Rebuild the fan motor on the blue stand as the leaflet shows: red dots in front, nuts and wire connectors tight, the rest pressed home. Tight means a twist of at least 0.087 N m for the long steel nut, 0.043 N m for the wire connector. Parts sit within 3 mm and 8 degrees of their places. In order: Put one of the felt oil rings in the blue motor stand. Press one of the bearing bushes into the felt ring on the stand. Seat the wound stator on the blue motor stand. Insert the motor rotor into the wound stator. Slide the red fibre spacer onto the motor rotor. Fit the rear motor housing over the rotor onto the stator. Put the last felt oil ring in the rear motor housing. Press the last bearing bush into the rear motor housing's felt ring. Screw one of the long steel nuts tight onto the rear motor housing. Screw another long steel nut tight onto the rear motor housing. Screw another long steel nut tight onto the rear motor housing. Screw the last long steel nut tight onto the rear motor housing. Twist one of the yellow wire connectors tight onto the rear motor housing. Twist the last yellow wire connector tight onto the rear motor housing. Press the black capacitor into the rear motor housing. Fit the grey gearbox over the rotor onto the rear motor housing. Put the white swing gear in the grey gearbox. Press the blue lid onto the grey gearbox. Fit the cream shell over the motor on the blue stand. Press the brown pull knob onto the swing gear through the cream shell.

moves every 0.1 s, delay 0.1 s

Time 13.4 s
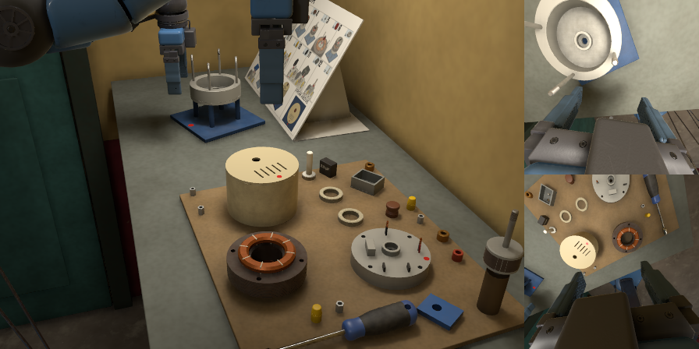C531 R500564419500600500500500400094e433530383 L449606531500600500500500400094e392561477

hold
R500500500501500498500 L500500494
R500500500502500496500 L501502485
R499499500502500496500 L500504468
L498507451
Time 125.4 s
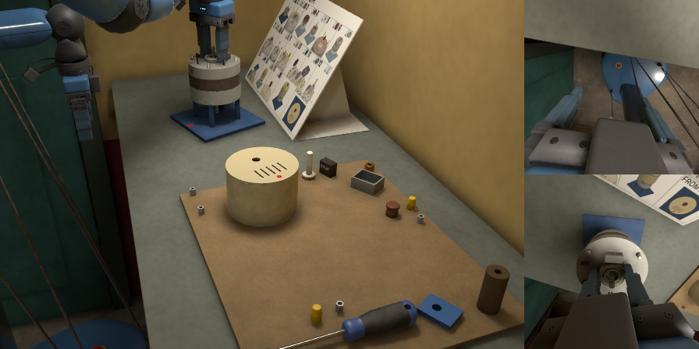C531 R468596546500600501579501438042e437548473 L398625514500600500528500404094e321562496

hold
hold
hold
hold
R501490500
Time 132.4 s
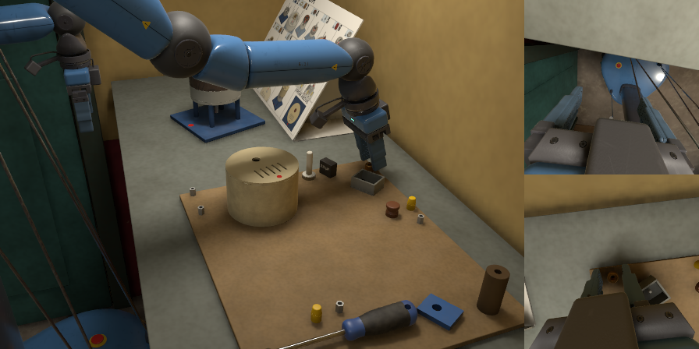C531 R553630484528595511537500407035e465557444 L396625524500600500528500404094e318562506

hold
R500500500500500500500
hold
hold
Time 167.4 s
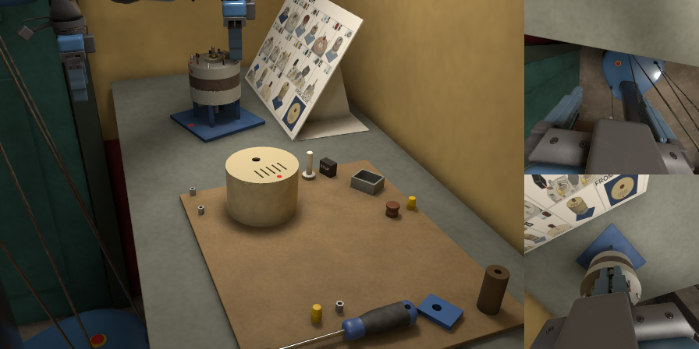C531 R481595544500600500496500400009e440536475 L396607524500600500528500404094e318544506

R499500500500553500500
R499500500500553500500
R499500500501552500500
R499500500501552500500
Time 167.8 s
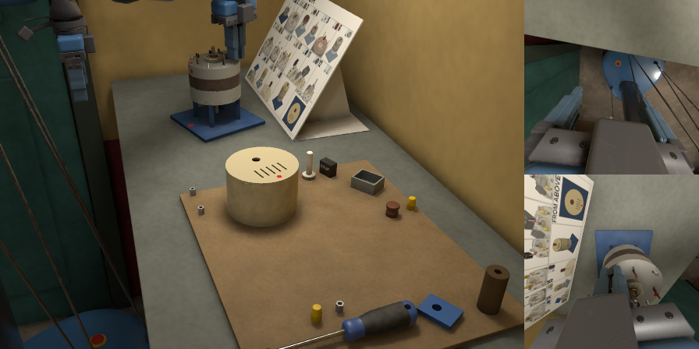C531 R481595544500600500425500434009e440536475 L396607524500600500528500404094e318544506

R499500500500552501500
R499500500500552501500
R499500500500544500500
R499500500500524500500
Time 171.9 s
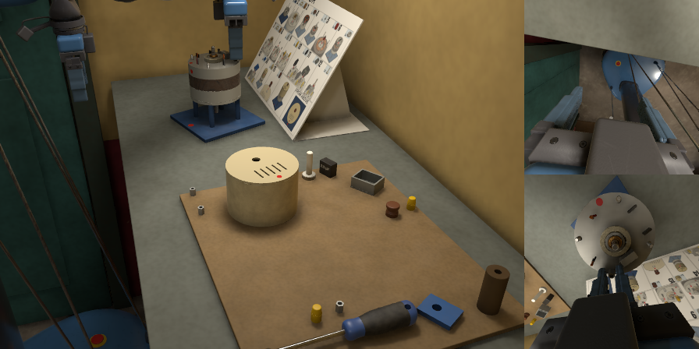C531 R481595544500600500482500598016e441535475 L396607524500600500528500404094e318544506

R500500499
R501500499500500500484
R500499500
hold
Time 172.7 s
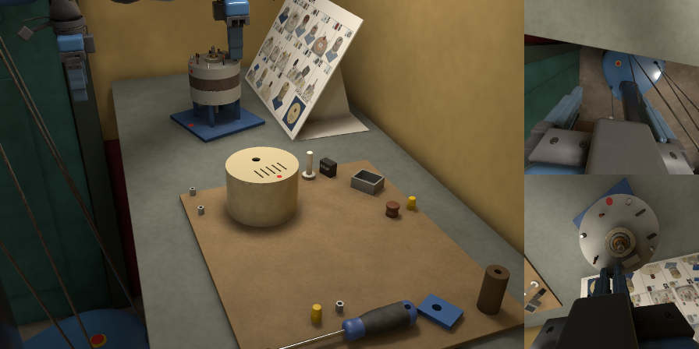C531 R481595544500600500477500597009e440536475 L396607524500600500528500404094e318544506

R500500500500518500500
R500500500500539500500
R500500500500550500500
R500500500500552500500
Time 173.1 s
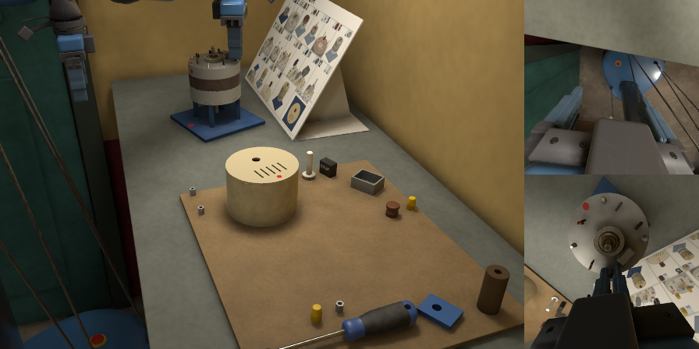C531 R481595544500600500517500599009e440536475 L396607524500600500528500404094e318544506

R500500500500552500500
R500500500500552500500
R500500500500552500500
R500500500500553501500
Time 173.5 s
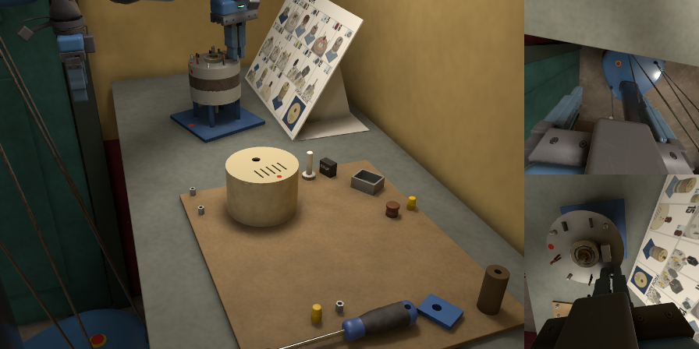C531 R481595544500600500582500557009e440536475 L396607524500600500528500404094e318544506

R500500500500553501500
R500500500500552500500
R500500500500552500500
R500500499500553500500
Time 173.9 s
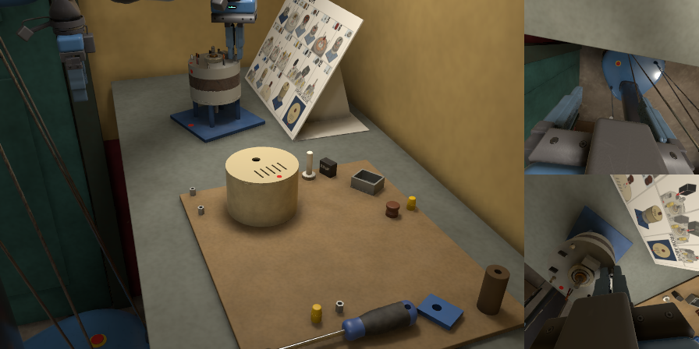C531 R481595544500600500598500480009e440536475 L396607524500600500528500404094e318544506

R500500499500553500500
R500500500500552500500
R500500500500552501500
R500500500500552501500
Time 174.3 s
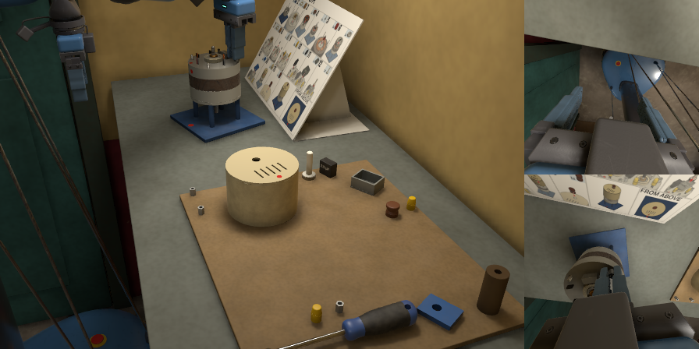C531 R481595544500600500553500415009e440536475 L396607524500600500528500404094e318544506

R500500500500552500500
R499500500500553500500
R499500500500553500500
R499500500500552500500
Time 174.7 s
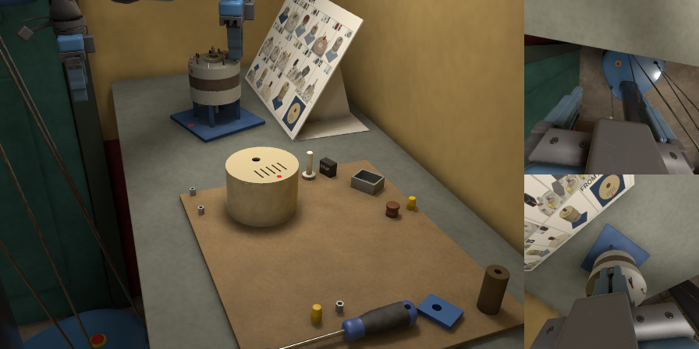C531 R481595544500600500476500403009e440536475 L396607524500600500528500404094e318544506

R500500500500552500500
R500500500500553500500
R500500500500553500500
R500500500500552500500
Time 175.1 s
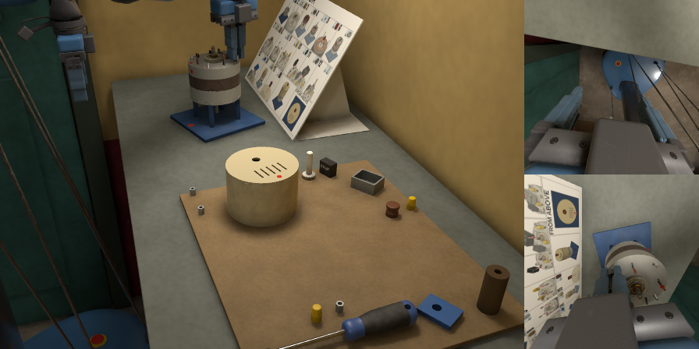C531 R481595544500600500413500450009e440536475 L396607524500600500528500404094e318544506

R500500500500552500500
R500500500500551500500
R500500500500534500500
R500500500500513500500
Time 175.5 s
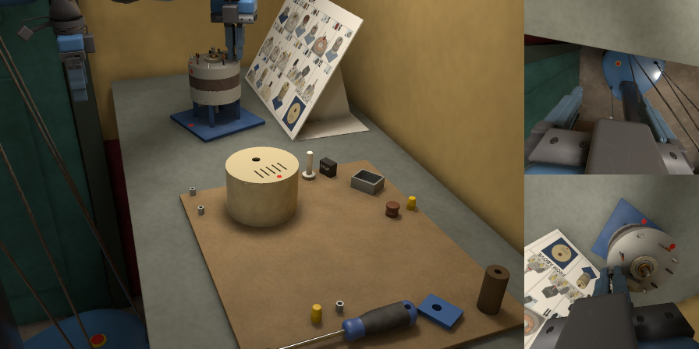C531 R481595544500600500403500523009e440536475 L396607524500600500528500404094e318544506

hold
hold
R500500500500500500514
R500500500500500500507
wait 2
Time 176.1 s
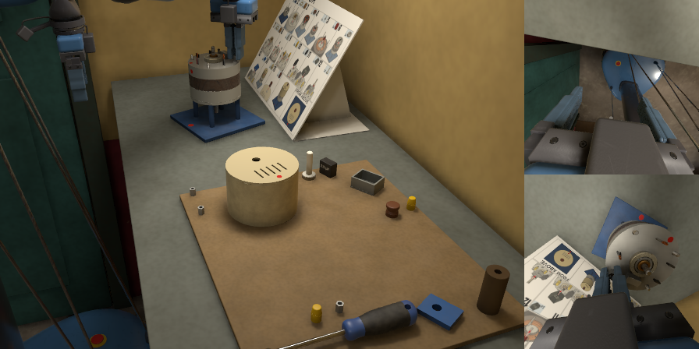C531 R481595544500600500404500529009e440536475 L396607524500600500528500404094e318544506

hold
hold
R500500500500492500500
R500500500500471500500
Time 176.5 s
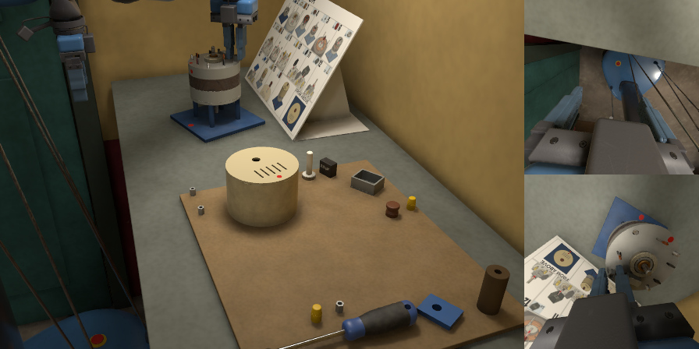C531 R481595544500600500404500527016e440536475 L396607524500600500528500404094e318544506

R500499500501454500500
R500499500500448500500
R500500500500448500500
R500500501500448500500
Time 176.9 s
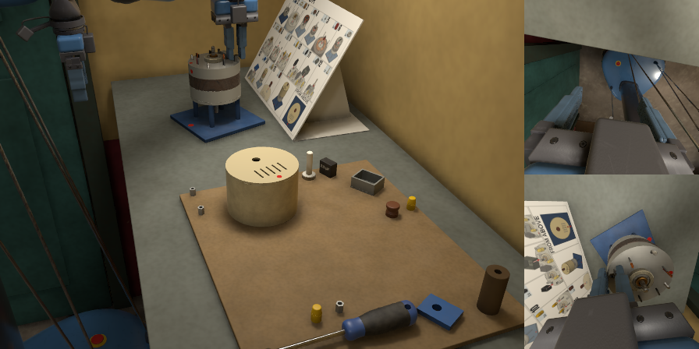C531 R481595544500600500408500460016e440536475 L396607524500600500528500404094e318544506

R500500500500448500500
R499500500500447500500
R499500500500447500500
R500500500500448500500
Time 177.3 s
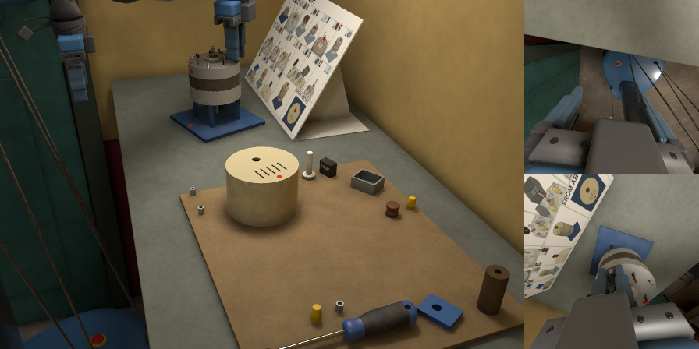C531 R481595544500600500465500406016e440536475 L396607524500600500528500404094e318544506

R500499500500448500500
R500499500500447500500
R500500500500447500500
R500500500500448500500
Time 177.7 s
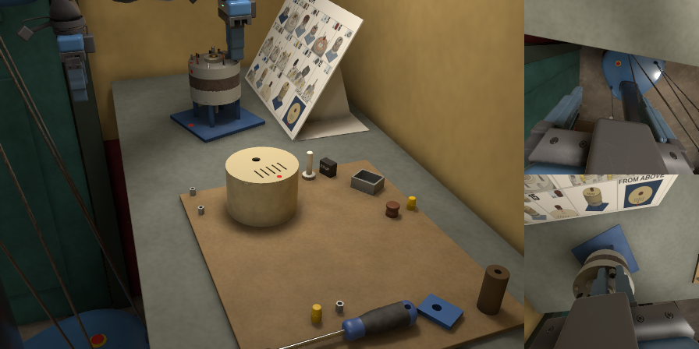C531 R481595544500600500544500410016e441536475 L396607524500600500528500404094e318544506

R500499500500448500500
R500499500500447500500
R500500499500448500500
R499500499500448500500
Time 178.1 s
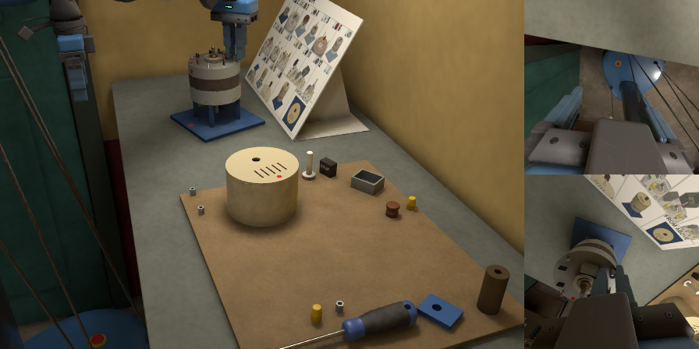C531 R481595545500600500595500469016e441535475 L396607524500600500528500404094e318544506

R499500499500448500500
R500500500500447500500
R500500500500447500500
R500499500501448499500
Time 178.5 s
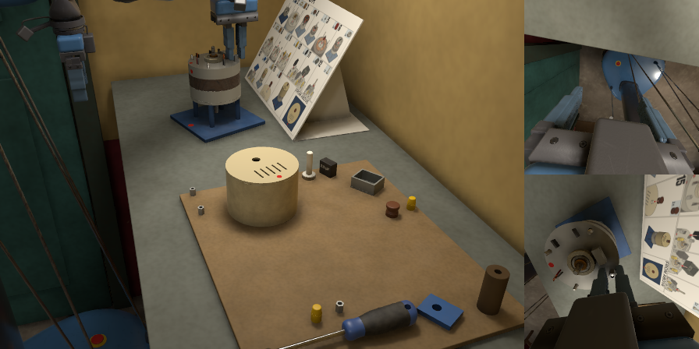C531 R481595544499600500588501547016e441536475 L396607524500600500528500404094e318544506

R500499500501448500500
R500499500500448500500
R501499500500448499500
R500500500500447499500
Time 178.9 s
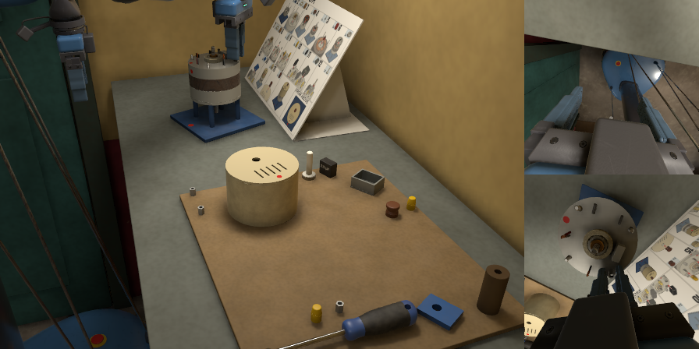C531 R481595544499600500537500593016e441536475 L396607524500600500528500404094e318544506

R500500500500456500500
R500500500500477500500
R500500499500493500500
hold
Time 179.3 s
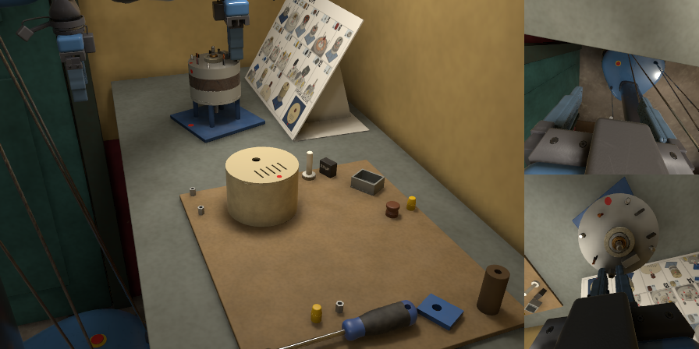C531 R481595544500600500478500597016e440536475 L396607524500600500528500404094e318544506

R500499500500501500484
hold
hold
hold
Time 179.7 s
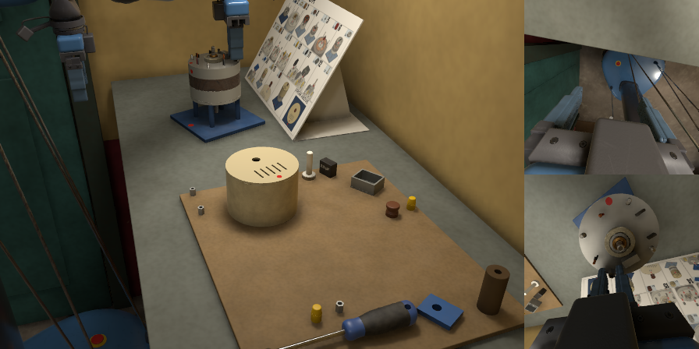C531 R481595544500600500477500597016e440536475 L396607524500600500528500404094e318544506

hold
hold
R500500500500508500500
R500500500500529500500
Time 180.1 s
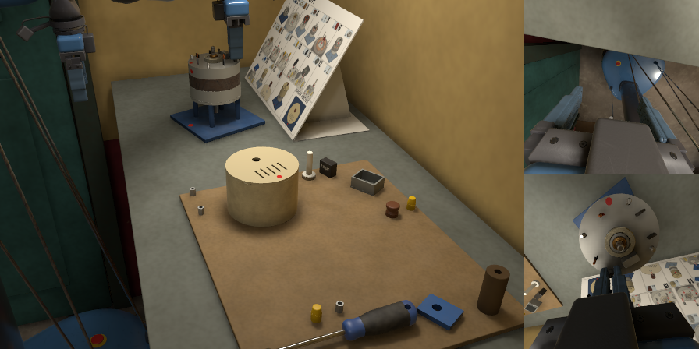C531 R481595544500600500479500598009e440536475 L396607524500600500528500404094e318544506

R500500500500546500500
R500500500500551500500
R500500500500552500500
R500500500500552500500
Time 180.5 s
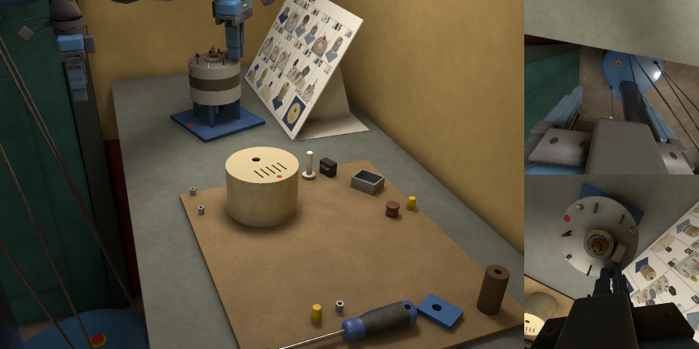C531 R481595544500600500536500593009e440536475 L396607524500600500528500404094e318544506

R500500500500552500500
R500500500500553500500
R500500500500553500500
R500499500500552500500
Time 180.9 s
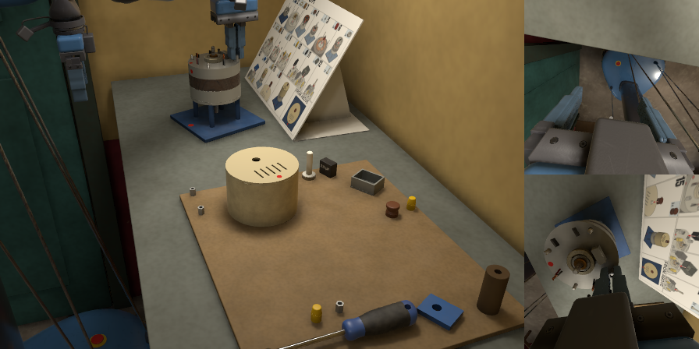C531 R481595544500600500596500529009e440536475 L396607524500600500528500404094e318544506

R499499500500552500500
R499499500500553500500
R499500500501553500500
R499500500501552500500
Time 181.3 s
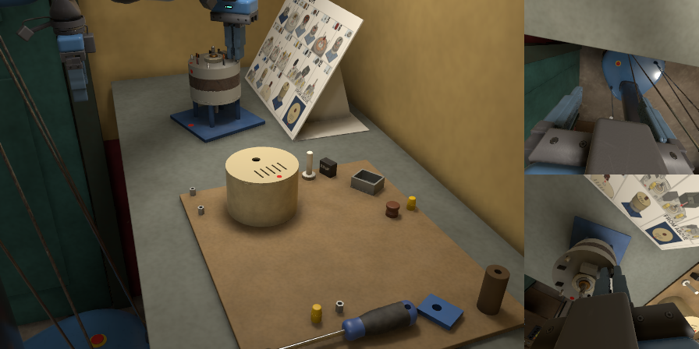C531 R481595544500600500587500451009e440536475 L396607524500600500528500404094e318544506

R499500500500552501500
R499500500500552501500
R499500500500552501500
R499500500500553500500
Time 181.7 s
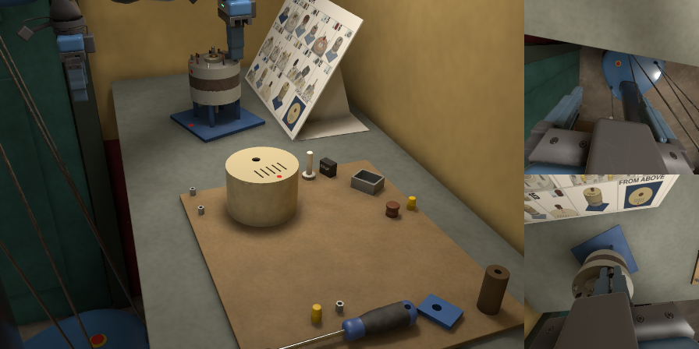C531 R481595544500600500526500403009e440536475 L396607524500600500528500404094e318544506

R500500500500553500500
R500500500500552500500
R500500500500552500500
R499500501500553500500
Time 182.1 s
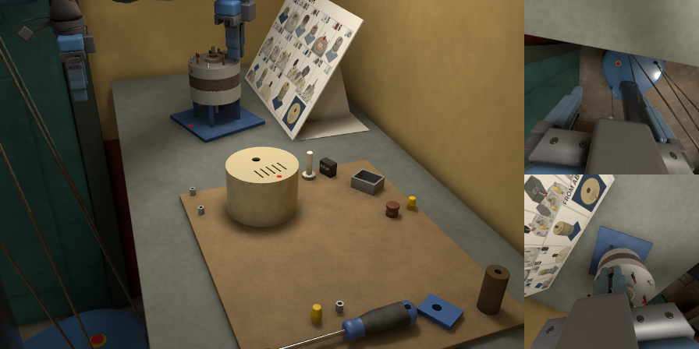C531 R481595544500600500448500414009e441536475 L396607524500600500528500404094e318544506

R499500501500553500500
R500500500500552500500
R500500500501552500500
R500500500500553500500
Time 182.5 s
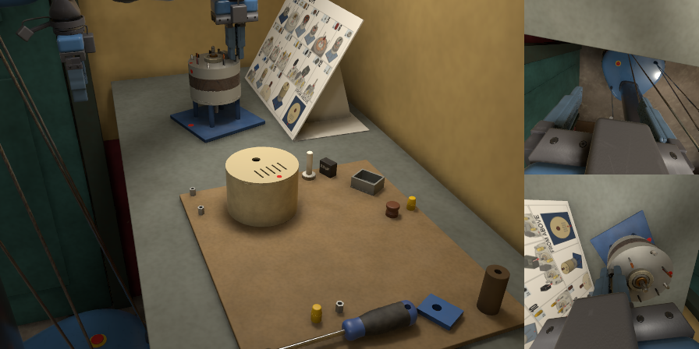C531 R481595544500600500402500478009e440536475 L396607524500600500528500404094e318544506

R500500501500544500500
R500500501500523500500
R500500501500507500500
hold
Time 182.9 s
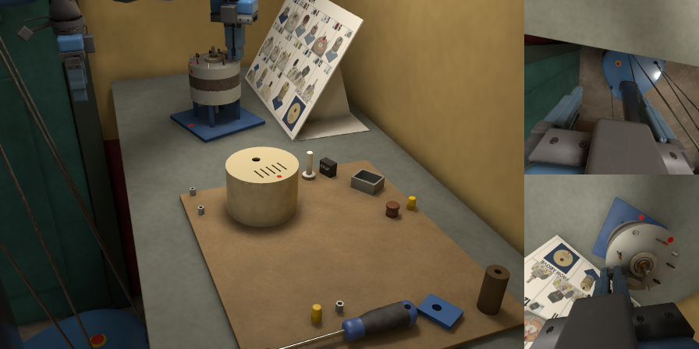C531 R481595544500600500404500529009e441536475 L396607524500600500528500404094e318544506

hold
R500500500501500500514
R500500500501500500507
hold
hold
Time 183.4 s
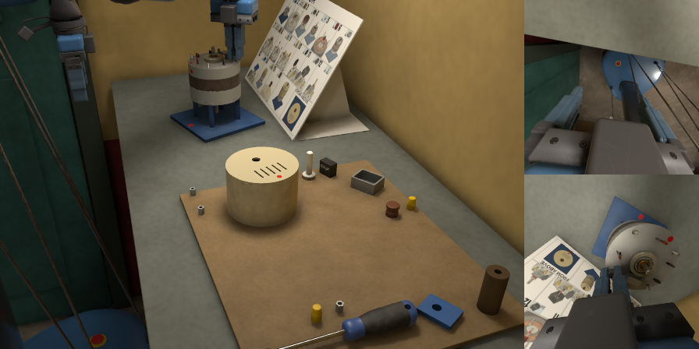C531 R481595544500600500404500529009e440536475 L396607524500600500528500404094e318544506

hold
hold
R500500500500492500500
R500500500500472500500
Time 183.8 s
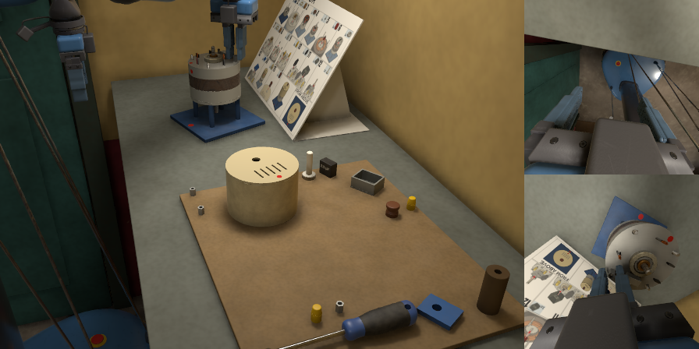C531 R481595544500600500404500528016e440536475 L396607524500600500528500404094e318544506

R500499500500456500500
R500499500500451500500
R500500500500451500500
R500500499500451500500
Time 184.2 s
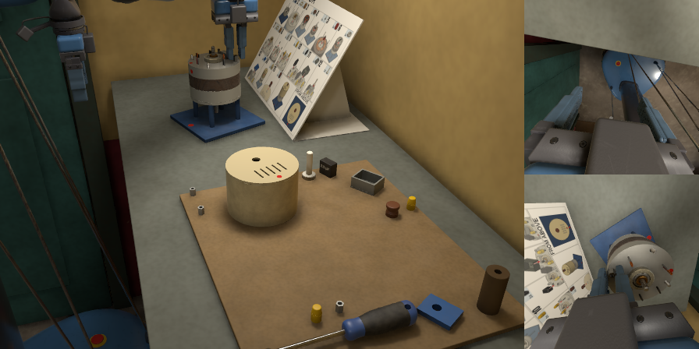C531 R481595544500600500404500473016e441536475 L396607524500600500528500404094e318544506

R500499499500451499500
R500500500500451500500
R500500500500450500500
R500499500500450500500
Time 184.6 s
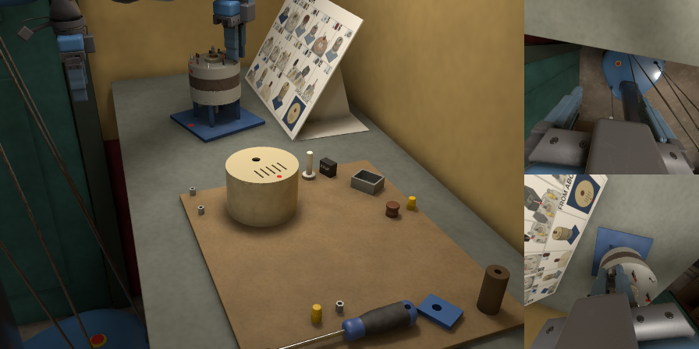C531 R481595544500600500457500410016e441536475 L396607524500600500528500404094e318544506

R499500500500450500500
R500500500500450500500
R500500500500451500500
R500499499500451500500
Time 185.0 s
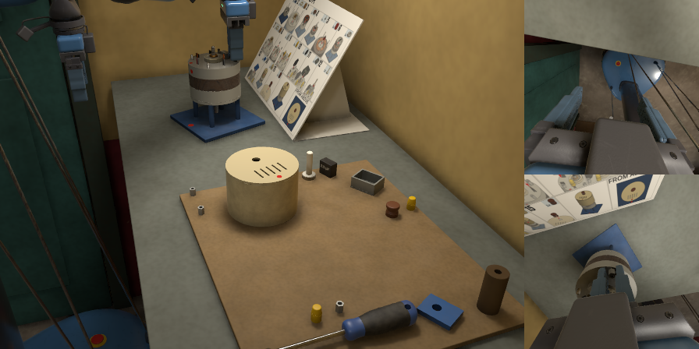C531 R481595544500600500532500405016e440536475 L396607524500600500528500404094e318544506

R500499499500451500500
R500500500500450500500
R500500500500450500500
R499499500500451500500
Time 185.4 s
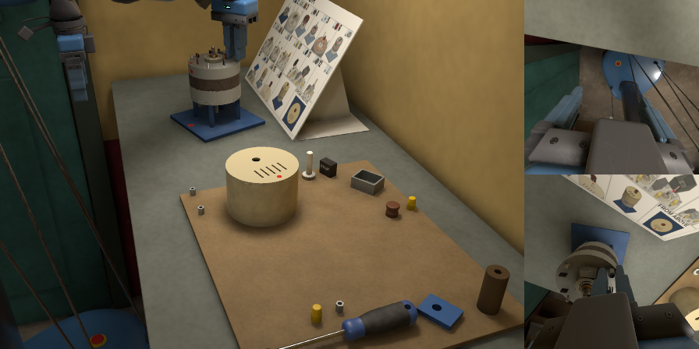C531 R481595544500600500588500453016e441536475 L396607524500600500528500404094e318544506

R499499500500451500500
R500500500500450500500
R500500500500450500500
R500500500501451500500
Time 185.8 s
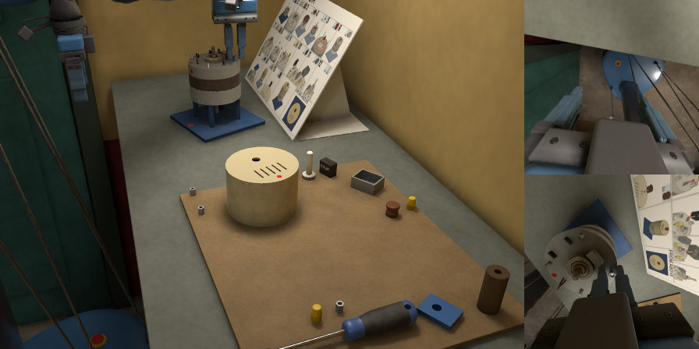C531 R481595544499600500596501527016e441536475 L396607524500600500528500404094e318544506

R500500500501459500500
R501500500500478499500
hold
hold
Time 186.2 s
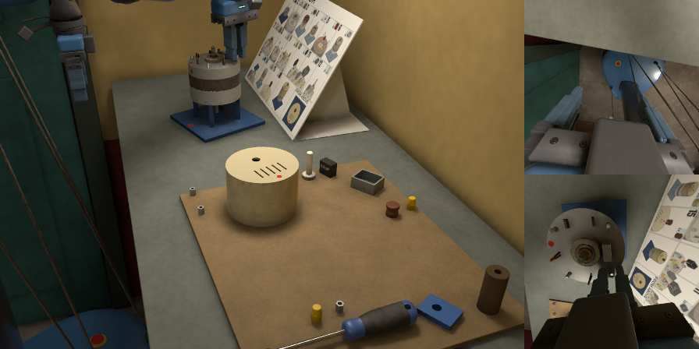C531 R481595544500600500573500569016e440536475 L396607524500600500528500404094e318544506

R499499500500500500484
hold
hold
hold
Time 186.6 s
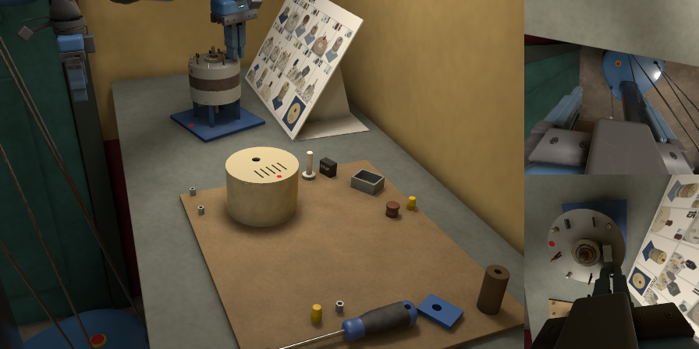C531 R481595544500600500573500569010e440536475 L396607524500600500528500404094e318544506

hold
hold
R500500500500509500500
R500500500500530500500
R500500500500546500500
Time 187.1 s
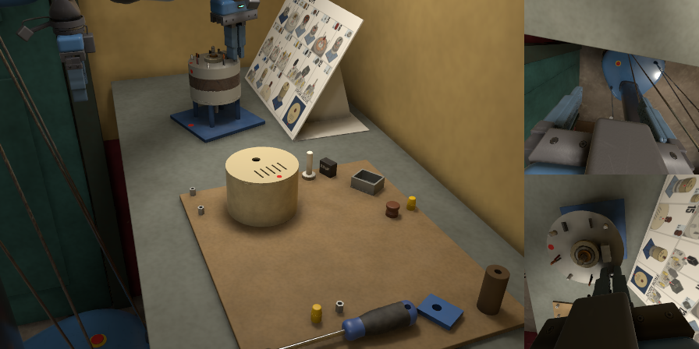C531 R481595544500600500580500559009e440536475 L396607524500600500528500404094e318544506

R500500500500552501500
R500500500500553501500
R500500499500553500500
R500500499500553500500
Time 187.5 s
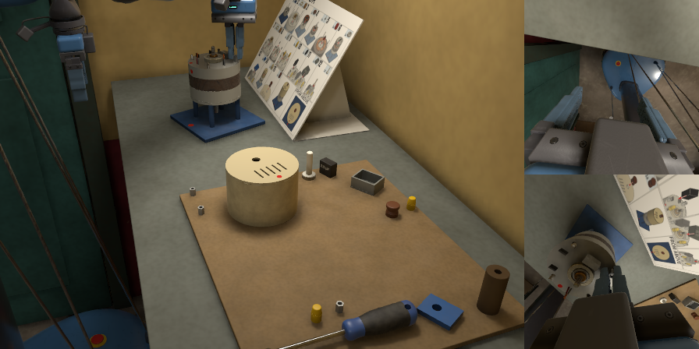C531 R481595544500600500599500484009e441536475 L396607524500600500528500404094e318544506

R500500499500553500500
R499500500500553500500
R499500500500553501500
R499500500500553501500
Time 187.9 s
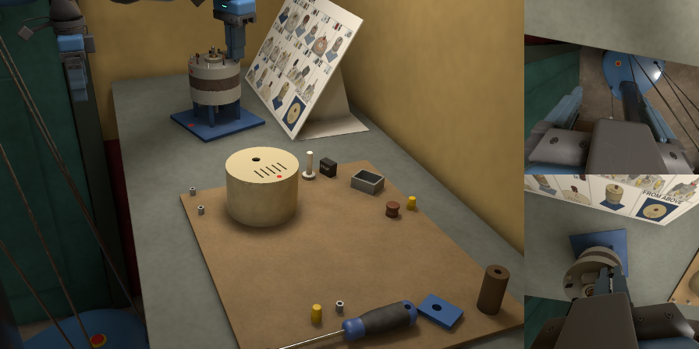C531 R481595544500600500556500417009e440536475 L396607524500600500528500404094e318544506

R499500500500553500500
R499500500500553500500
R499501500500553500500
R499501500500553501500
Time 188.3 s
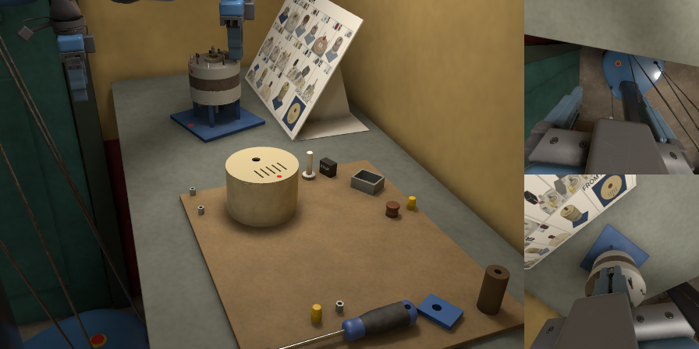C531 R481595544500600500478500402009e440536475 L396607524500600500528500404094e318544506

R499501501500553501500
R499500501500553500500
R499500501500553500500
R500500501500553500500
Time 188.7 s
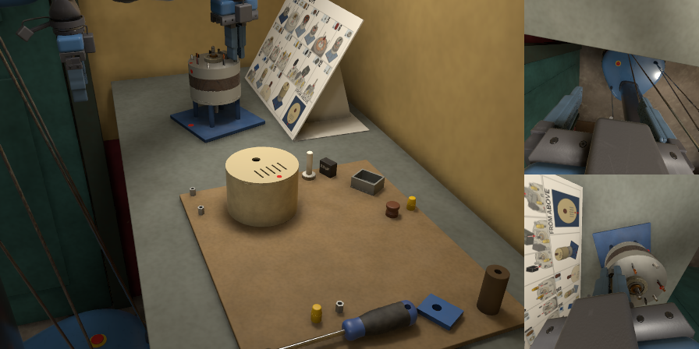C531 R481595544500600500414500449009e441536475 L396607524500600500528500404094e318544506

R500500501500553500500
R500500501500545500500
R500500501501525500500
hold
